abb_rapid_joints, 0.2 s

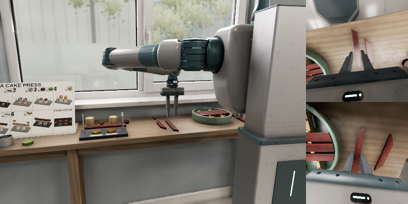R joints 69 48 -82 109 -106 87 -120, 558 -258 19, 0 0 -100, 1 -100 0, 24. L joints 89 48 -103 128 81 -80 -96, 471 219 71, 0 0 -100, -7 100 0, 32. Torso joints 655. Base. Camera -671 491 401, 97 -14 -21, -14 -99 0
T_ROB_R: MoveAbsJ [69.0,48.0,-81.8,109.4,-105.9,87.4,-119.9], vmax, fine, tool0;
T_ROB_R: g_MoveTo 23.8;
T_ROB_L: MoveAbsJ [88.6,48.4,-102.5,127.5,80.6,-79.9,-95.8], vmax, fine, tool0;
T_ROB_L: g_MoveTo 31.9;
Set_torso [655.3];
Set_base [0.0,0.0,0.0];

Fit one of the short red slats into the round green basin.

T_ROB_R: MoveAbsJ [69.9,48.1,-81.4,109.8,-104.9,88.3,-119.8], vmax, fine, tool0;
T_ROB_R: g_MoveTo 0.0;
